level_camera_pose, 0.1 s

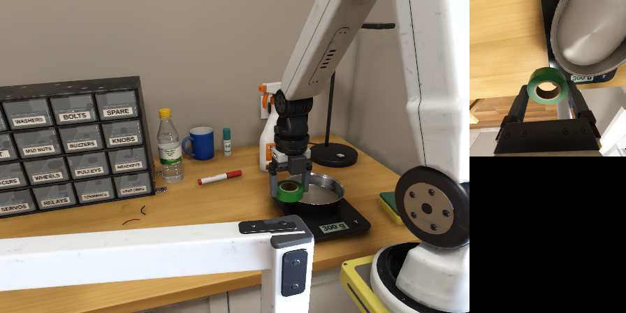R 105 349 582, 0 100 -1, 97 0 24, 61. Camera 455, -2 42 91, 100 4 0
R526587396500600499597500524061

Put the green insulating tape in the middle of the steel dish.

R532587402500600500597500524055
